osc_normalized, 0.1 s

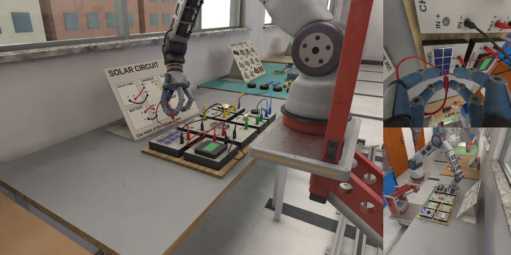R 698 -4 125, -28 39 -88, -96 -8 27, 22, tips 18 -20 130, 18 18 128, -18 10 147, -18 -14 146. Base. Camera 131 768 451, 50 -78 -37, -84 -54 -1

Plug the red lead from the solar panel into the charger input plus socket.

[0.003, -0.079, -0.013, 0.021, -0.059, 0.091, 0.65, 0.000, 0.000, 0.000, 0.000, 0.000, 0.000, 0.000, 0.000, 0.000, 0.000, 0.000, 0.000, 0.000, 0.000, 0.000]
